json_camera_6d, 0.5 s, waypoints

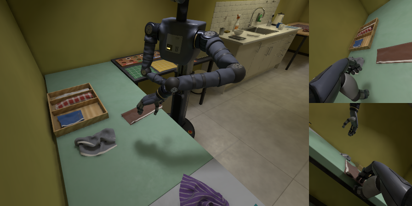R 21 3 1183, -64 77 8, -51 -34 -79, 15, tips 19 27 125, 21 58 126, 4 56 125, -12 57 122, -28 74 109. L -33 47 836, -9 82 57, 98 19 -11, 60, tips 15 -9 124, 21 -84 125, 4 -85 125, -12 -85 122, -27 -87 109. Base. Camera 732, 2 -79 -61
{"right": {"position": [0.021, 0.003, 1.183], "rotation": [0.583, 0.545, -0.603, -0.506, -0.337, -0.794], "gripper": 0.015, "thumb": [0.019, 0.027, 0.125], "index": [0.021, 0.058, 0.126], "middle": [0.004, 0.056, 0.125], "ring": [-0.012, 0.057, 0.122], "little": [-0.028, 0.074, 0.109]}, "left": {"position": [-0.033, 0.047, 0.836], "rotation": [0.200, -0.544, 0.815, 0.976, 0.187, -0.114], "gripper": 0.060, "thumb": [0.015, -0.009, 0.124], "index": [0.021, -0.084, 0.125], "middle": [0.004, -0.085, 0.125], "ring": [-0.012, -0.085, 0.122], "little": [-0.027, -0.087, 0.109]}, "base": [0.000, 0.000, 0.000]}

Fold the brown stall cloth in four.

{"right": {"position": [0.024, 0.004, 1.187], "rotation": [0.583, 0.546, -0.602, -0.507, -0.334, -0.794], "gripper": 0.014, "thumb": [0.019, 0.027, 0.125], "index": [0.021, 0.056, 0.126], "middle": [0.003, 0.056, 0.125], "ring": [-0.012, 0.057, 0.122], "little": [-0.027, 0.074, 0.110]}, "left": {"position": [-0.033, 0.047, 0.836], "rotation": [0.200, -0.544, 0.815, 0.976, 0.187, -0.115], "gripper": 0.060, "thumb": [0.015, -0.009, 0.124], "index": [0.021, -0.084, 0.125], "middle": [0.004, -0.085, 0.125], "ring": [-0.012, -0.085, 0.122], "little": [-0.028, -0.087, 0.109]}, "base": [0.000, 0.000, 0.000]}
